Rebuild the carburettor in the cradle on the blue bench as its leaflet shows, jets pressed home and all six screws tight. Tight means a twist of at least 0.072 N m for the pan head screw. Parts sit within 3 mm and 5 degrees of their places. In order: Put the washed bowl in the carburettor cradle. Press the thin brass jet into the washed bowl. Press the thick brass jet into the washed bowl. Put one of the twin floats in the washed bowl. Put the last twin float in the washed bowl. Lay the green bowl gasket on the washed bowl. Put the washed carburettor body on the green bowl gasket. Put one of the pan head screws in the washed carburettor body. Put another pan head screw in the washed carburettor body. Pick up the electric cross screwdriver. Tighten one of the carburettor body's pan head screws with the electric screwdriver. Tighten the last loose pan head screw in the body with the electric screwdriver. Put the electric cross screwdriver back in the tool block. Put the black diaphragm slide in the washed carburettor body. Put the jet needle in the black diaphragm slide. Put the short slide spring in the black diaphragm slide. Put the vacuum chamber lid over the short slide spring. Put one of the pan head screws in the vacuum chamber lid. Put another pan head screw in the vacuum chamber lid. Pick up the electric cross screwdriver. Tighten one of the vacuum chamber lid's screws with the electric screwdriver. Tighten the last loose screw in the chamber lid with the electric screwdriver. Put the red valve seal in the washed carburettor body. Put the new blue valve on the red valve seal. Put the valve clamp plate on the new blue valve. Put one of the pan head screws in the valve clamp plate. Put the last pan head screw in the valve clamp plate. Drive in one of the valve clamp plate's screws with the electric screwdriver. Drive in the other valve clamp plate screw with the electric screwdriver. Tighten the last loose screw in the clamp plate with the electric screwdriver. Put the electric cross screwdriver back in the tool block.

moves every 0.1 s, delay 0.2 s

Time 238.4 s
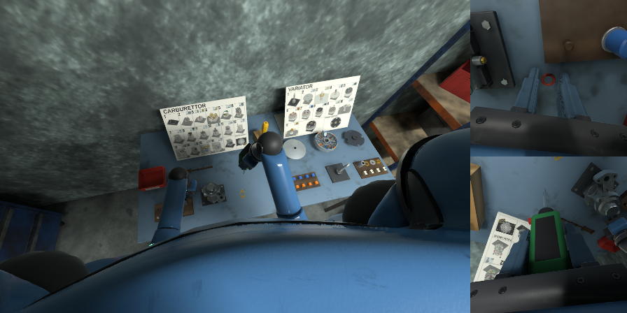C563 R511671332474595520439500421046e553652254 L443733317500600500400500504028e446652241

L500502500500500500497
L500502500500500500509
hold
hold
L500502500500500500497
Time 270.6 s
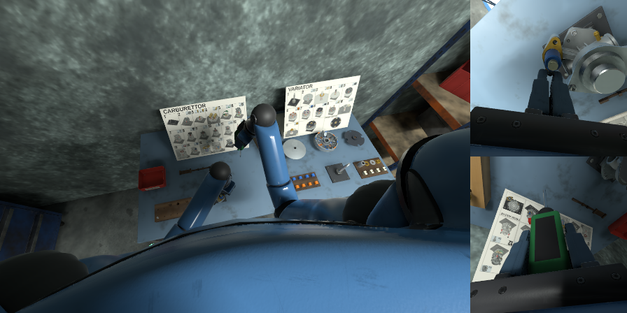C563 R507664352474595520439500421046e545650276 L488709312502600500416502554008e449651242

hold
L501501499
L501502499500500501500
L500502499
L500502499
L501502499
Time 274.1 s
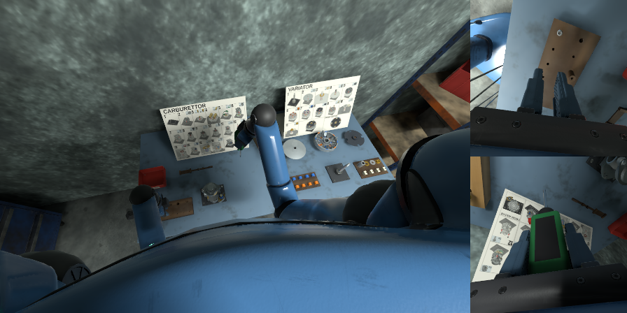C563 R507664352474595520439500421046e545650276 L417713286500600497469503595019e455650218

L477513493502505500500
L485512495501504501500
L492507498
hold
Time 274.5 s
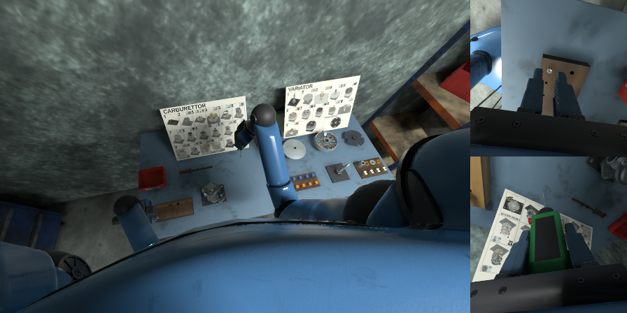C563 R507664352474595520439500421046e545650276 L406719283501600500478500598019e457650222

hold
hold
L500505501
L501511502
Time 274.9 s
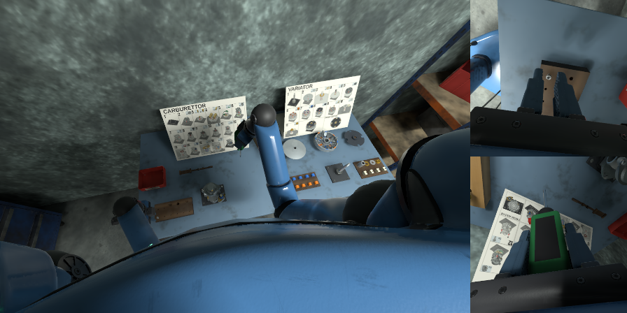C563 R507664352474595520439500421046e545650276 L406719283500600500478500598019e457650222

L500513502
L500512501
L500509501
L500506501
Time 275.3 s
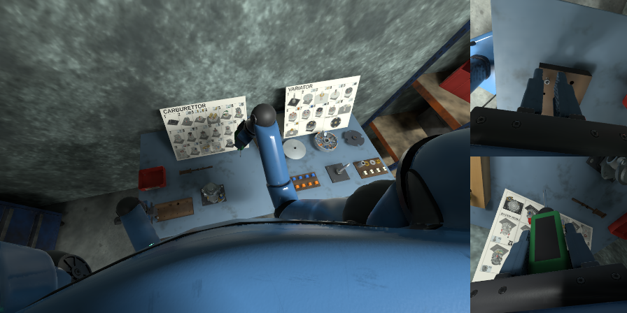C563 R507664352474595520439500421046e545650276 L406725284500600500478500598019e456650223

hold
hold
L500500500500500500481
hold
hold
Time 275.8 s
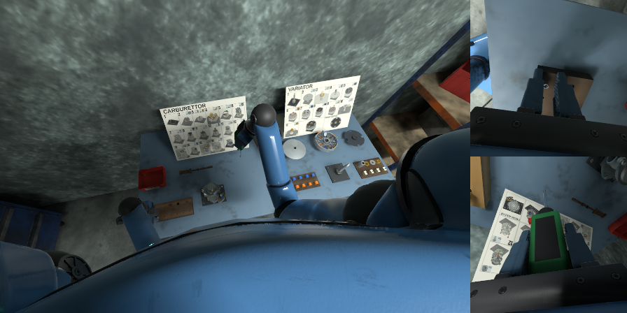C563 R507664352474595520439500421046e545650276 L406726284500600500478500598019e455651224

hold
L500499500
L500495500
L501491500
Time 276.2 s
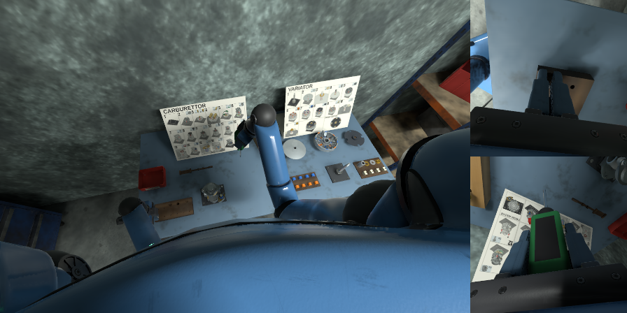C563 R507664352474595520439500421046e545650276 L406727284500600500478500598008e455651224

L501490500
L501491499
L501494499
hold
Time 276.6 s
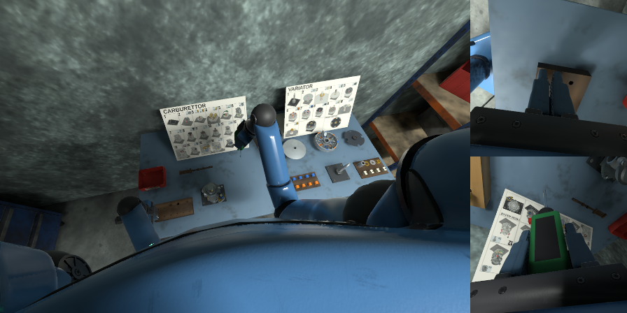C563 R507664352474595520439500421046e545650276 L406723284500600500478500598008e456650223

hold
hold
L506491501500498500500
L515482502500496500500
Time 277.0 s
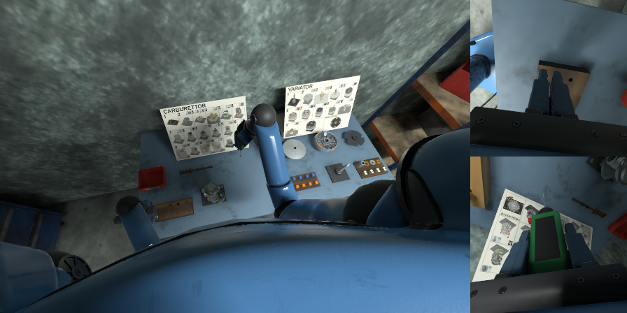C563 R507664352474595520439500421046e545650276 L406722284500600500478500598008e456650223

L526481504500494500500
L536483506501491500500
L545485507501487499500
L550487508500485499500
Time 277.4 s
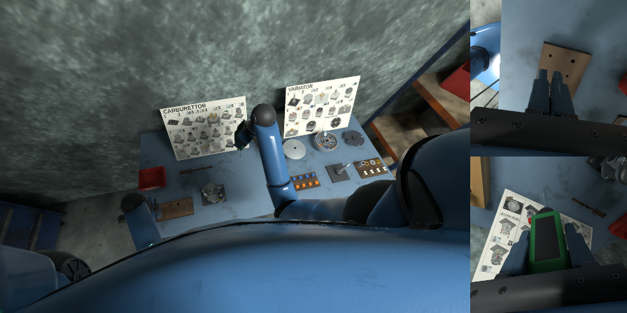C563 R507664352475595520439500421046e545650276 L415715286499600500471500596008e457650219

L551487510500484499500
L551487510500483499500
L552487510500483499500
L553486511500482498500
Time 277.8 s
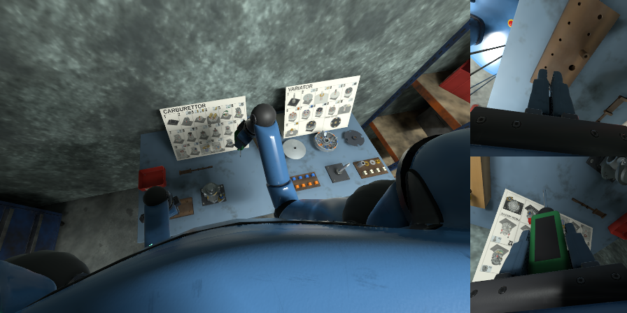C563 R507664352474595520439500421046e545650276 L437709290499600500450499586008e451648211

L552486512500482498500
L551487512500484499500
L551489511500485499500
L548491510500486499500
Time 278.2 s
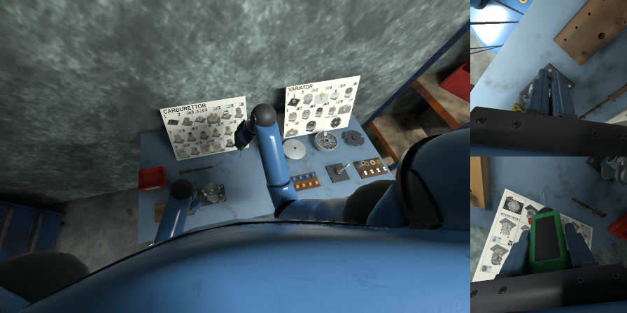C563 R507664352475595520439500421046e545650276 L460703295499600500429499570008e442650216

L539498508500489499500
L529507506500493499500
L516514503500496499500
L504517501
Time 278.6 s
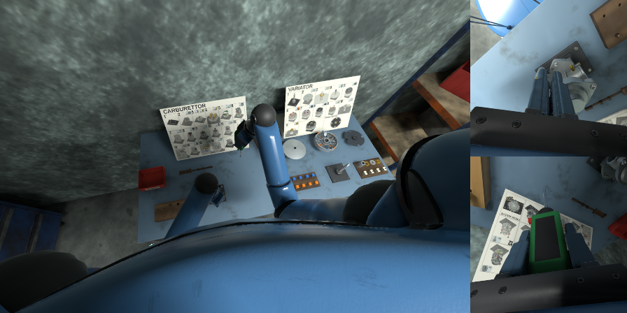C563 R507664352474595520439500421046e544650276 L479701299499600500417499556008e441651227

L500511500
hold
L500500500
hold
